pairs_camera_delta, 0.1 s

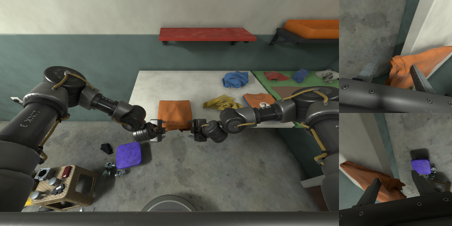R 123 93 702, -33 8 94, 1 100 -8, 73. L -37 94 700, 33 7 94, 0 -100 7, 73. Base. Head 0 49. Camera 1392, 0 -66 -75

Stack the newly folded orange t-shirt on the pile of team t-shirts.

R: position x=-1 y=-5 z=+2 rotation rx=+5.3 ry=-3.5 rz=+0.5 grip=-3 | L: position x=+0 y=-4 z=+3 rotation rx=+4.9 ry=+3.5 rz=-0.4 grip=-3 | base forward=+0 left=+0 turn_left=+0.0
